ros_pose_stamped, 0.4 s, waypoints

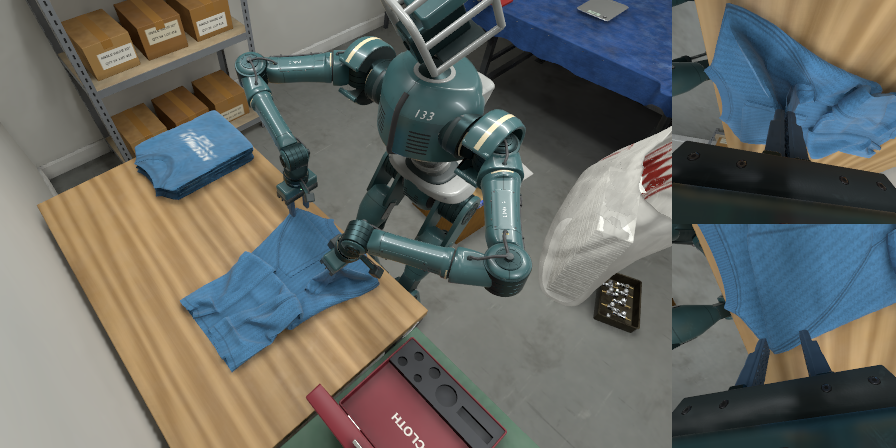R 370 -139 893, 1 0 -100, 100 0 1, 40. L 433 99 931, 1 -34 -94, 100 1 1, 2. Base. Camera 812 539 1871, -40 -46 -80, -76 65 0
right_pose: {position: {x: 0.3704, y: -0.1392, z: 0.8929}, orientation: {x: 0.707, y: 0.707, z: 0.001, w: 0.004}}
right_gripper: {position: 0.0400}
left_pose: {position: {x: 0.4333, y: 0.0993, z: 0.9306}, orientation: {x: 0.695, y: 0.698, z: -0.117, w: 0.126}}
left_gripper: {position: 0.0021}
base: {forward: 0.0000, left: 0.0000, turn_left: 0.000}

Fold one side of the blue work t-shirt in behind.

right_pose: {position: {x: 0.3676, y: -0.1008, z: 0.8886}, orientation: {x: 0.707, y: 0.707, z: 0.002, w: 0.003}}
left_pose: {position: {x: 0.4616, y: 0.1394, z: 0.9319}, orientation: {x: 0.686, y: 0.689, z: -0.161, w: 0.169}}
left_gripper: {position: 0.0000}
